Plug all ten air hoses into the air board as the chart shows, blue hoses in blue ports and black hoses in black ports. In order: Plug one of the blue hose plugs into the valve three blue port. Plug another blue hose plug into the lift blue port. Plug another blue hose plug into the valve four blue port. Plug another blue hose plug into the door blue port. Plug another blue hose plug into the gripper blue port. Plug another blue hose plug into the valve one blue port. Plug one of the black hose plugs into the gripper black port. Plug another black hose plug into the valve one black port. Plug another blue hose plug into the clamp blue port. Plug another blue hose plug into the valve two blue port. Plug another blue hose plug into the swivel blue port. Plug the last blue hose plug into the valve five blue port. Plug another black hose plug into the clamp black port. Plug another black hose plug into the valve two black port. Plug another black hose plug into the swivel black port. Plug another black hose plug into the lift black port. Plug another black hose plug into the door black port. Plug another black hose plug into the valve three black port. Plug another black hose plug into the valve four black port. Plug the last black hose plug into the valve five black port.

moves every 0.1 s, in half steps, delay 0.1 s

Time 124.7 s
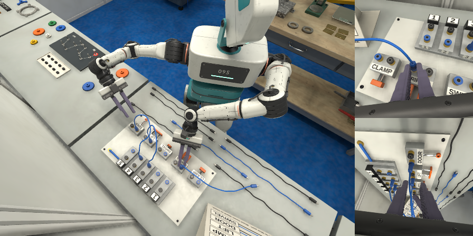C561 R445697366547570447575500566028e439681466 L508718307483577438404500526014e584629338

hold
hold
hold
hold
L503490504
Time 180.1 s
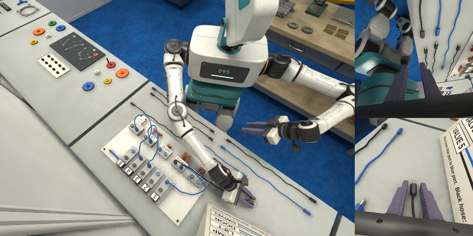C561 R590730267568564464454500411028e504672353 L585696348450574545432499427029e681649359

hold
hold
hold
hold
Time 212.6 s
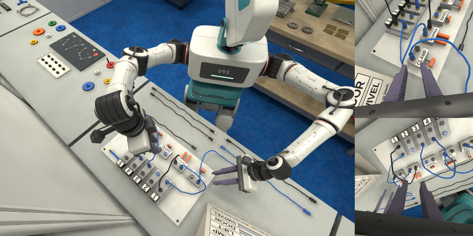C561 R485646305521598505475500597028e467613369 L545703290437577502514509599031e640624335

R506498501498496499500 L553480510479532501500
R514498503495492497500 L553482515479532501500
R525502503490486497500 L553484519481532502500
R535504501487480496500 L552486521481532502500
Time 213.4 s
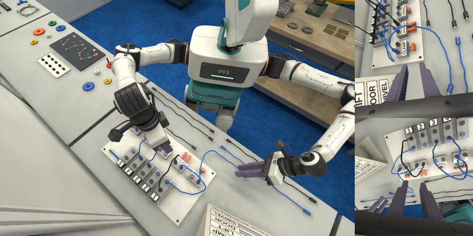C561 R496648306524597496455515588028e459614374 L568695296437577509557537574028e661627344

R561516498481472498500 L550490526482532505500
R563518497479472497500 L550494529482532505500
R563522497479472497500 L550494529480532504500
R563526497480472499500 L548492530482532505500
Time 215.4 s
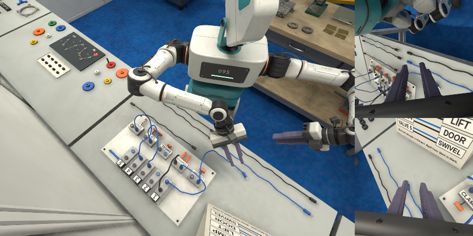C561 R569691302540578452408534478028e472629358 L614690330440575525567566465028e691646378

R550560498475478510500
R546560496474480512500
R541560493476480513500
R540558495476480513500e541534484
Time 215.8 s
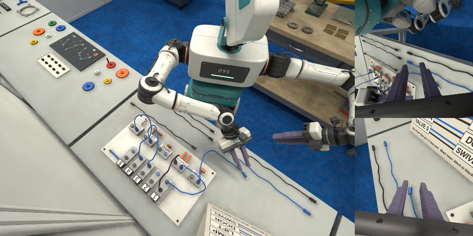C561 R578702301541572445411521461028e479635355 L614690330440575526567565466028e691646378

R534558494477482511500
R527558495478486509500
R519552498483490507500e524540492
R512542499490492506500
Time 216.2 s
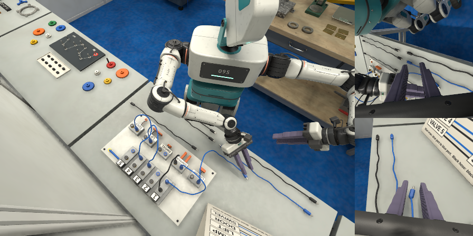C561 R586716300543566439416505446028e487644352 L614690330440575526567566466028e691647377

R504528497
R500518500
R498510499
hold
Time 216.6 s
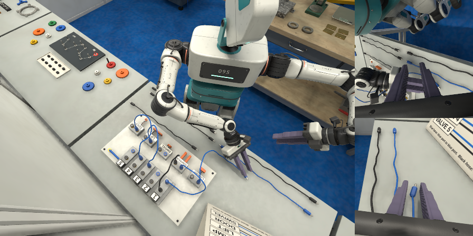C561 R587723300544565437418500443028e490649351 L614690330440575526567565466028e691647377

hold
hold
R501502498498502499500
R502508496
R503514495500504500500
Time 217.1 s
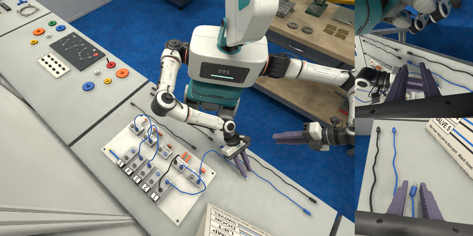C561 R587723299543564437417500444028e490650351 L614690330440575526567566466028e691647377

R503520495500506500500
R503520495500506500500
R502518496500506500500
R501516498
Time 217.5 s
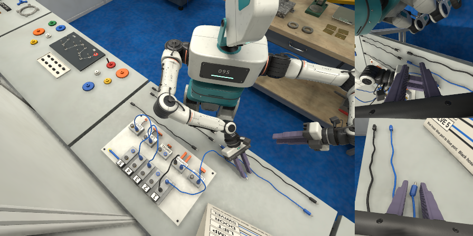C561 R588727298541564435415500447028e492653351 L614690330440575526567566466028e691647377

R499514497
R499510497
R500506500
Re507494499
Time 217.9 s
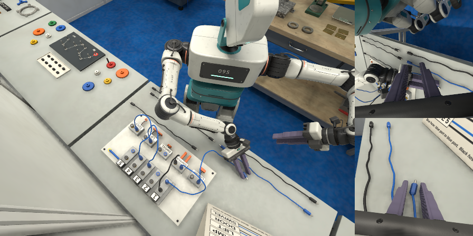C561 R588730297540564434415500448028e493656351 L614690330440575526567566466028e691647377

hold
hold
R500500500500500500472
hold
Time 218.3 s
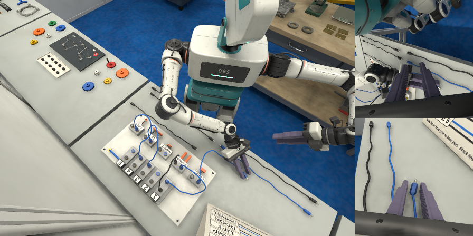C561 R588730298540564434415500448028e493655351 L614690330440575526567566466028e691646378

hold
hold
hold
hold
hold
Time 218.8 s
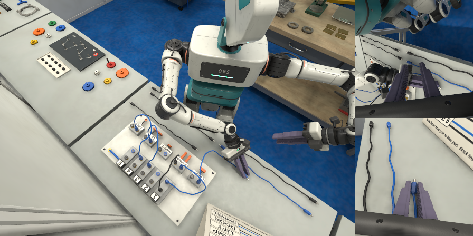C561 R588730298540564434415500448014e493655351 L614690330440575526567566466028e691646378

hold
R498492499500502500500
R497482496
R494466486496508500500
R488450474493514501500
R482432460488522501500e512468499
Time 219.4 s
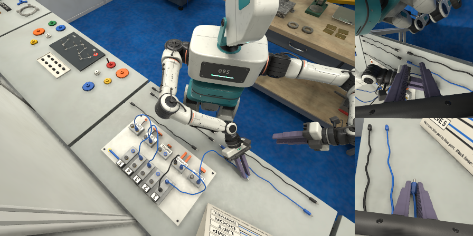C561 R587725295537563431412499452014e493652350 L614690330440575526567566466028e691646378

R476420448485528499500
R473412447486532497500
R470406448487532496500e517464502
R468406456486530493500
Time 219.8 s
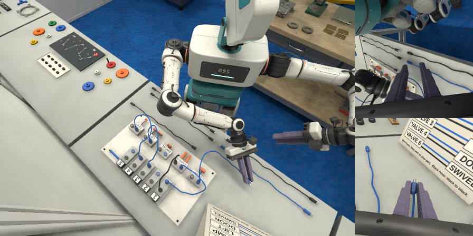C561 R582709286524556421405497469014e496647350 L614690330440575526567566466028e691646378

R468408465486528491500
R463404466487530489500e506464505
R460402467490530488500
R459404469491530487500
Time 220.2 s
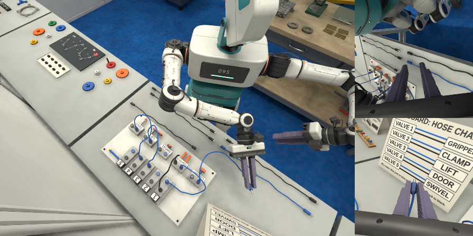C561 R575688277508547412400501491014e497639351 L614690330440575526567566466028e691647377

R457408470491530487500
R455412474491528487500
R456414476492528485500
R452416479493530483500e507466508
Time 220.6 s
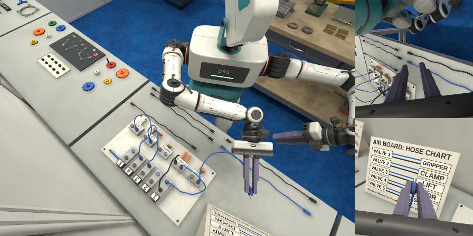C561 R565667271493541409402512513014e498632353 L614690330440575526567566466028e691647377

R452416485494532481500
R446418487494532479500
R442422487494530479500
R438424486494530479500
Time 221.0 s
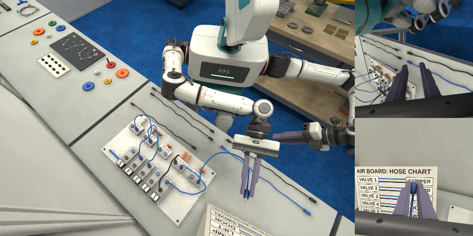C561 R554649267477540411410527535014e500625354 L614690330440575526567566466028e691646377

R436426489496530480500
R436428494496528480500
R435434497496528480500
R433442501495530478500
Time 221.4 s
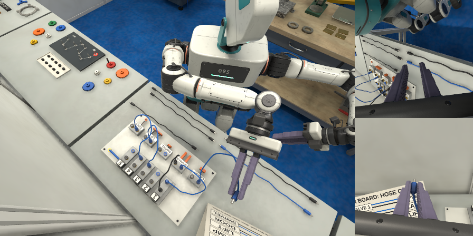C561 R540632265464542417426541553014e500620357 L614690330440575526567566466028e691646378

R433450505495530478500
R429456508497528479500
R424458510497528479500
R417468511495528478500
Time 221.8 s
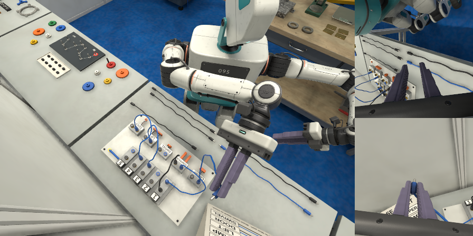C561 R525621265454547425447554566014e500615359 L614690330440575526567566466028e691646378

R414476512495528478500
R408490515498530477500
R406502519500530478500
R409512523500528478500
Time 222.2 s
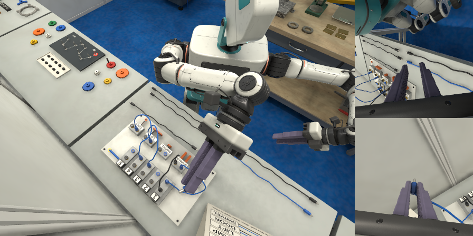C561 R506615268448554434473563573014e494612361 L614690330440575526567566466028e691646378

R413520529502528479500
R414532531503528479500
R415542532503528479500
R419552534506528478500e441510516
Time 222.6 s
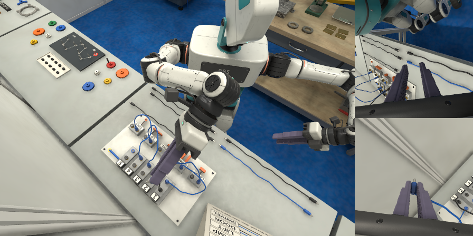C561 R486620274445564447500564577014e483614362 L614690330440575526567566466028e691646378

R423558536508526479500e441498525
R432560536508524479500e445498527
R439566535509524478500e451504523
R442574532511522477500e453512519
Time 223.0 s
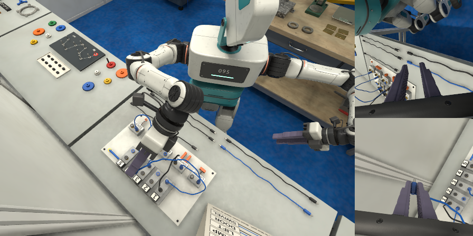C561 R467634283447576462529558576014e467615367 L614690330440575526567566466028e691646378

R444578528512518475500
R452584530513514473500
R461588530511512472500
R476590526510510474500
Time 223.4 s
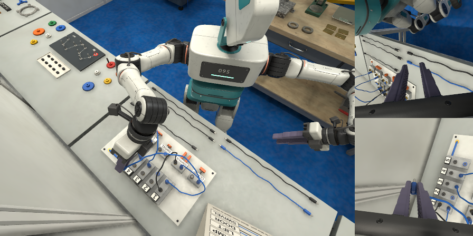C561 R456652290459588476549543576014e455623371 L614690330440575526567566466028e691646378

R486594524511504472500
R495598524510498469500
R501598525509494469500
R514592522507488468500
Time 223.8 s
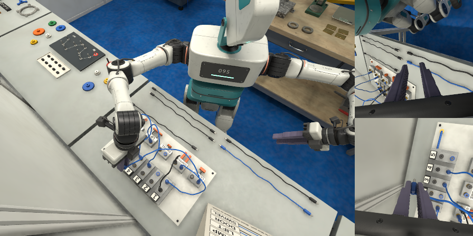C561 R453671295476596484557527577014e448632373 L614690330440575526567566466028e691646378

R522586519505484467500
R526572515501480470500
R526560510501478471500
R530552506501476471500
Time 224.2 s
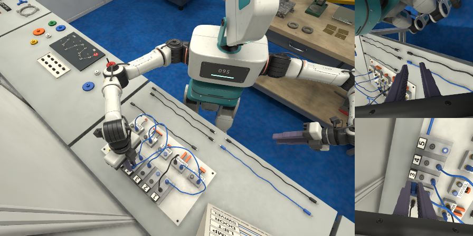C561 R457690299501599486552511584014e440643379 L614690330440575526567566466028e691646378

R532546502498476472500
R534540503495476473500
R539536503495474473500
R538530500497474474500
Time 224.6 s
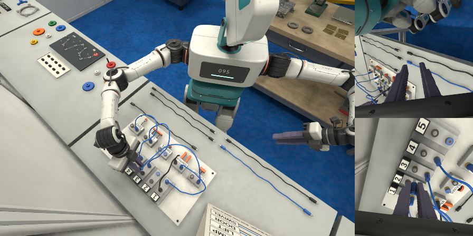C561 R464700300525596487537503593014e437651382 L614690330440575526567566466028e691646378

R536524500497474474500
R534520499497474474500
R532516498497476474500
R519508498499486484500
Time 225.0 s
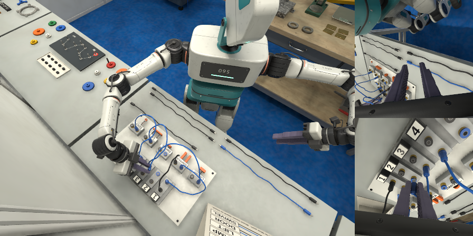C561 R472706300546589492518499598014e439657380 L614690330440575526567566466028e691646378

R506502501
hold
hold
hold
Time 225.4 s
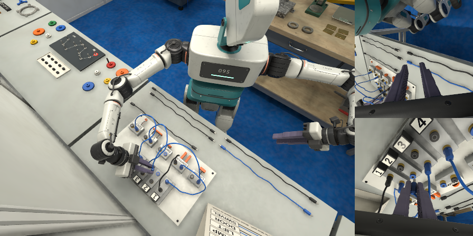C561 R475707300552585495511499599014e441659378 L614690330440575526567566466028e691646378

R513506500498488490500
R525510499499478479500
R523514498499480479500
R517514497499488488500
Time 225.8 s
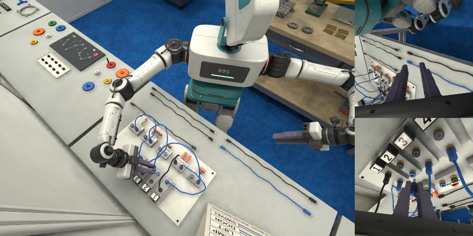C561 R477708300559581499503499600014e444660375 L614690330440575526567565466028e691646378

R510514498498494495500
R504510497499498497500
R501506498
hold
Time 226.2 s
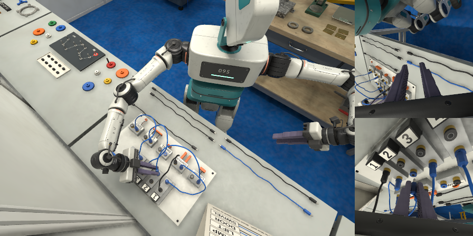C561 R480711299564577502497500600014e447662372 L614690330440575526567565466028e691646378

hold
hold
R498502499
R499504497
R500506496
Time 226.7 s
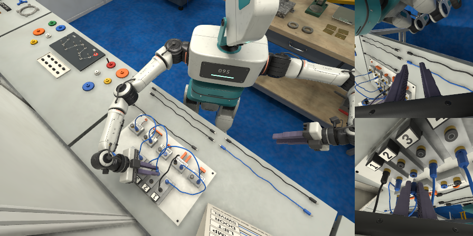C561 R480712299564577502497500600014e447662372 L614690330440575526567566466028e691646378

R500508496
R501506498
R500506500
R500506500
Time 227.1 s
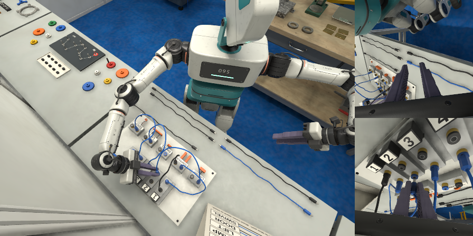C561 R480713299564577503497500600014e448663371 L614690330440575526567566466028e691646378

R500506500
R500506500
R500506500
R500506500
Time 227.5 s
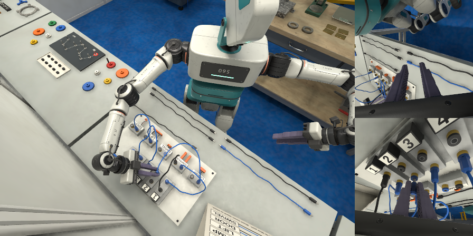C561 R480714298564577502497500600014e448663371 L614690330440575526567566466028e691646378

R499506502
R499508502
R500508500
R500508500502498501500
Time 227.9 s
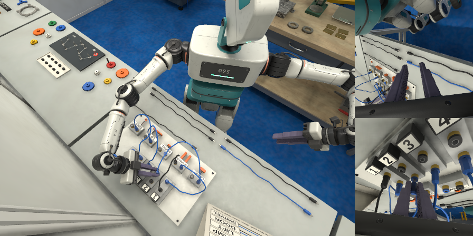C561 R480715298564576502497500600014e448664371 L614690330440575526567566466028e691646378

hold
hold
hold
hold
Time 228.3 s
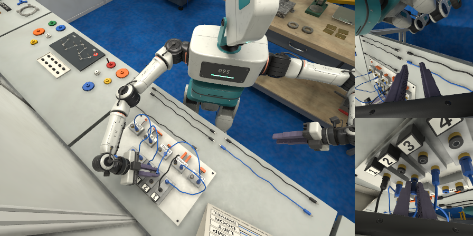C561 R480715298564576503496499600014e449664371 L614690330440575526567566466028e691646378

hold
hold
R500506500
R500508500
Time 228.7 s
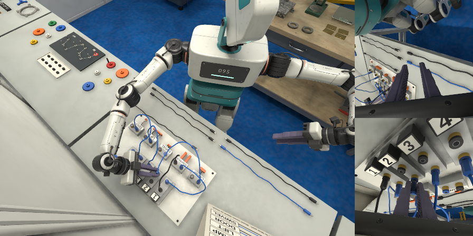C561 R480715298564577503496499600014e449664371 L614690330440575526567566466028e691646378

R500510500
R499512502
R499512502
R499514502
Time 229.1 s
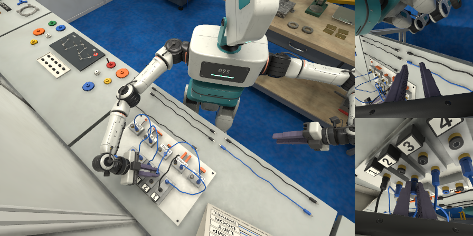C561 R480716298565576503496500600014e449664371 L614690330440575526567566466028e691646378

R499516502
hold
R499518502
R499520502
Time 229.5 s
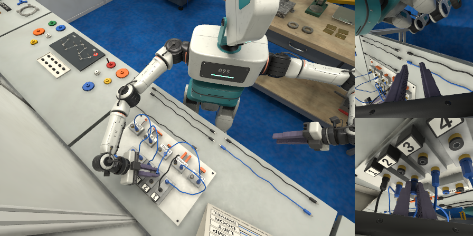C561 R480716298565576502496500600014e449664371 L614690330440575526567566466028e691646378

R499522502
R499518502
R499518502
R497520501
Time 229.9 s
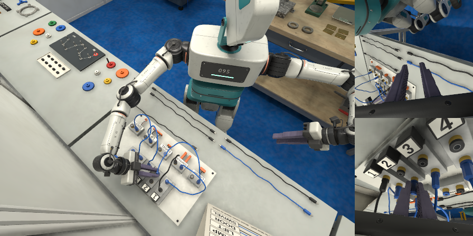C561 R480717298565576502496500600014e449664371 L614690330440575526567566466028e691646378

hold
hold
R497512501
R497504501
R498498499
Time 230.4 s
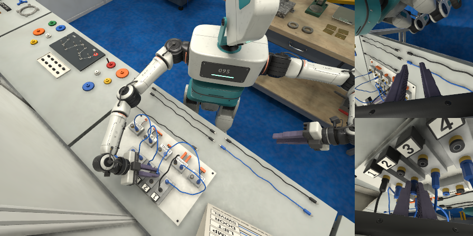C561 R480717298565576503496500600014e449664370 L614690330440575526567566466028e691646378

R498492499
hold
hold
hold
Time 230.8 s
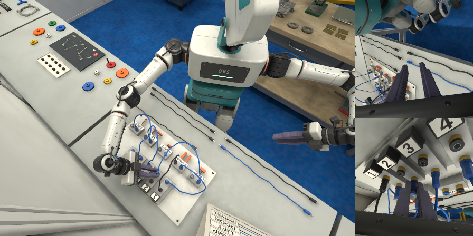C561 R480717298564577503496499600014e449664370 L614690330440575526567566466028e691646378

R500500500500500500500
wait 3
R499500502500500500515
R499500502500500500512
hold
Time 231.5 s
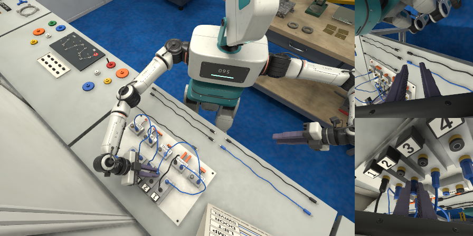C561 R480717298564577503496499600025e449664371 L614690330440575526567566466028e691646378

R500500500
hold
hold
hold
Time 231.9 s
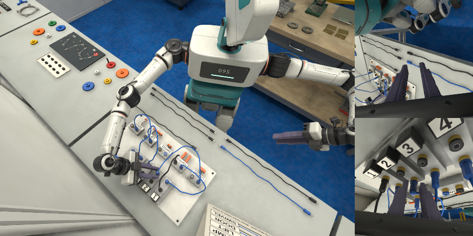C561 R480717299564577503496499600026e449664370 L614690330440575526567566466028e691646378

hold
hold
hold
hold
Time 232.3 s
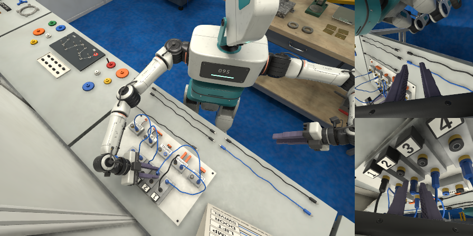C561 R480717299564577503496499600026e449664370 L614690330440575526567566466028e691646378

hold
hold
hold
R496490500 L496498500497504501500
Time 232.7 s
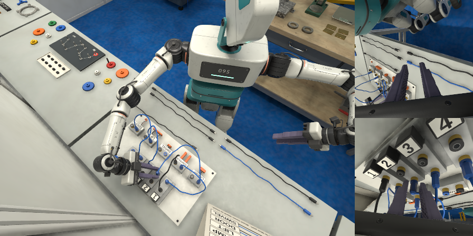C561 R480717298564577503496499600026e449664370 L614690330440575526567566466028e691646378

R491480500 L491498500495508502500
R483470498 L479502501491514505500
R479464498499500502500 L466504501489520508500
R478452494497500505500 L460506500487526509500
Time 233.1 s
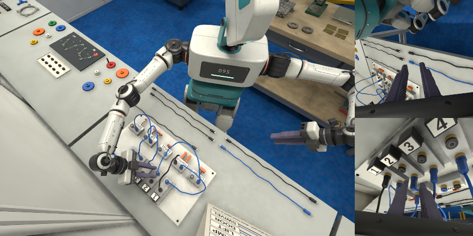C561 R477712298564577503496499600026e449662370 L610690330440575527562565457028e690645376

R478440490497500510500 L457506497484528510500
R486428487497498514500 L454508498483528512500
R496422489498496519500 L456510499483528512500
R503416495497494521500 L458512500485528513500
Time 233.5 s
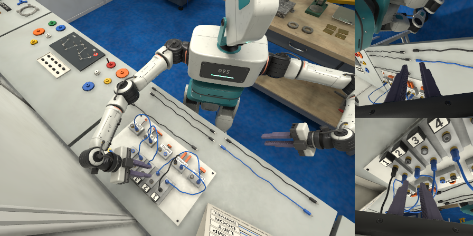C561 R474696296555583502495501600026e451651367 L599692330440574532543563435028e686642367

R506414501497494521500 L461512503484528515500
R507414508497494521500 L462512504482526514500
R509412513498492519500 L465512503483526512500
R510408516498490519500 L465514503485528513500
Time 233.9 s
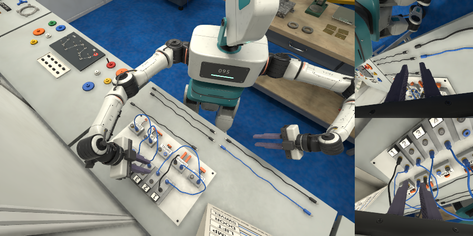C561 R475679297543590502490503599026e452642367 L592695330440572535524558422028e683642363

R512408517498490519500 L465516503484528515500e481496475
R511410519500490518500e534432499 L467518504484526515500
R510416520501490516500e539418506 L468520502484526515500
R510422520500490513500e543414512 L468524502484528515500
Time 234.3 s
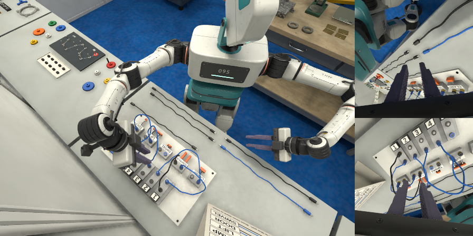C561 R477658301530595503482502598026e458628367 L584698331441570539501549413028e679641357

R506434519500490513500e547424514 L468524502483528516500
R505450513500492509500e541442511 L470522501483526516500
R505468509500496504500 L473522500484526515500
R500484504 L474524503486526515500
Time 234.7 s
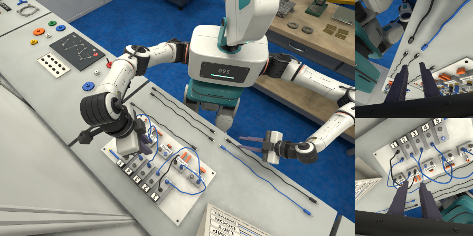C561 R479645304521598505476500597026e467611369 L577704332441569543476537410028e674643351

Re508492502 L474526503485526517500
L476528504485526517500
R503500499499500502500 L476530504483526516500
R500502500 L478532505483524516500
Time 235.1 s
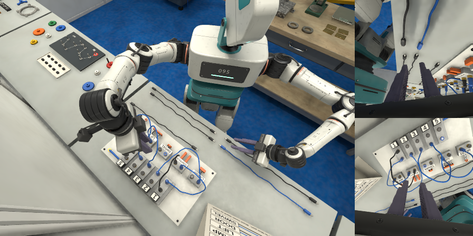C561 R479644305521598505476500597026e470609370 L571709332442566548454522414028e669646346

L479532506485524517500
L480532504487524518500
L483534503489520514500
L488534503490514511500
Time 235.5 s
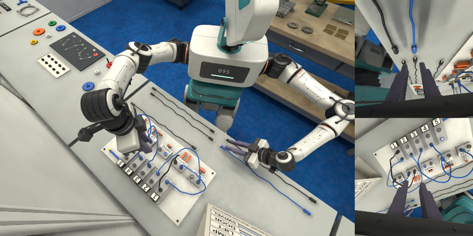C561 R479644305520598505476500597026e469609370 L567717333443564551437506423028e665652342

R500500500 L492532503493508505500
L497524501496504503500
L502514501
L502506501
